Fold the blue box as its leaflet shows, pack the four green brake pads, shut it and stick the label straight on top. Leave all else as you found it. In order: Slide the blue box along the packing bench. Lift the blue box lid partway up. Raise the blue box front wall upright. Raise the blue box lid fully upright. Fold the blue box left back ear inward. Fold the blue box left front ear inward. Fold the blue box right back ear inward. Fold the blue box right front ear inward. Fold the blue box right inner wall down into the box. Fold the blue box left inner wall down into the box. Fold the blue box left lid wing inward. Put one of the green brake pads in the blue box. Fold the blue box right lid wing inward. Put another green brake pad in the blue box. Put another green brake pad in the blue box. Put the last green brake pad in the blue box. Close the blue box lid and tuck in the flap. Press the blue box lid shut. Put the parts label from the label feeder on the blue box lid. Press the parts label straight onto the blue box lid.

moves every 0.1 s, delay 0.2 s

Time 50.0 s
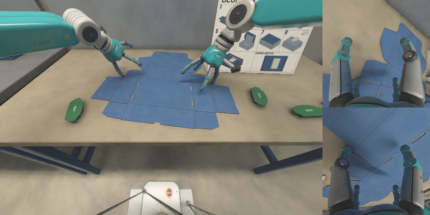C551 R539569347466594501406466502126t500428623i573500623m500573623r427500623e595497289 L458563371524575562528433569126t500572623i573500623m500430625r427500624e405510278 E500550

R501500490500498501500 L500500484500498500500m500491496
R501500489 L499500483500498500500m500491496
R501500489499498501500 L499500483500498500500m500491496
R502500489499498501500 L499501483500498500500m500491496
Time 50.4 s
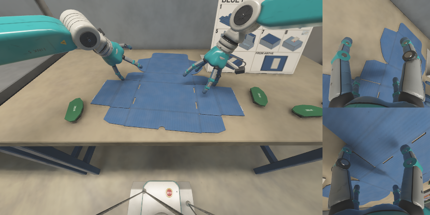C551 R541568344466594500406466498126t500427623i573500623m500573623r427500623e599496288 L459563364522574563525433570126t500572623i573500623m500429624r427500624e402513274 E500550

R501501490499498501500 L499501484500497500500
R501501490500498500500 L499501483
R501501488t500501500 L499501483500498500500e492504492
R501500489499499501500 L499501483500498500500m500492496
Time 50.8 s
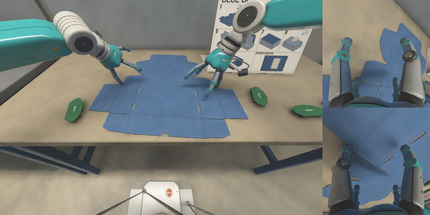C551 R541568340466594499406466496126t500426623i573500623m500573623r427500623e602496286 L459562358520574564523433571126t500572623i573500623m500428623r427500624e399516270 E500550

R501500489499498501500 L499501483500498500500
R501500489500498501500 L499501484500498500500
R501500489500498501500 L499501484499498499500
R501500490t500501501 L499501483499497499500
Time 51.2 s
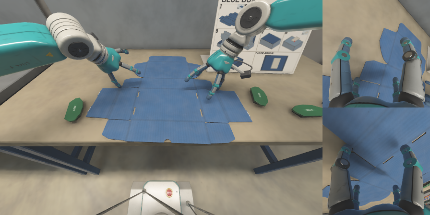C551 R542568336467594498406467493126t500426623i573500623m500573623r427500623e605496285 L459562351518574564521433571126t500572623i573500623m500427623r427500624e396517267 E500550

R500500490499499501500 L499501484
R500500493t500502501 L500501489
hold
hold
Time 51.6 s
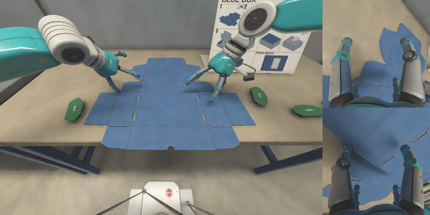C551 R542568332467594497406467490126t500426623i573500623m500573623r427500623e608496283 L458562345517575564518433572126t500572623i573500623m500427623r427500624e395520263 E500550

Rt500502500
hold
hold
Rt500502501 B496500500
B483500500
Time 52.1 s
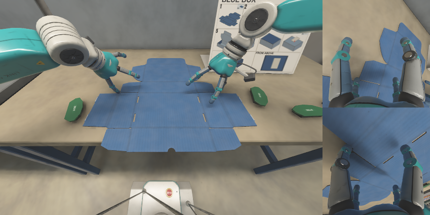C551 R542568331467594497406467490126t500427623i573500623m500573623r427500623e608496283 L459562344517575564518434572126t500572623i573500623m500427623r427500624e394520263 E500550

Rt500503501 L499501497501499500500 B469500500
L499500493m500490496 B461500499
B461500499
B469500499
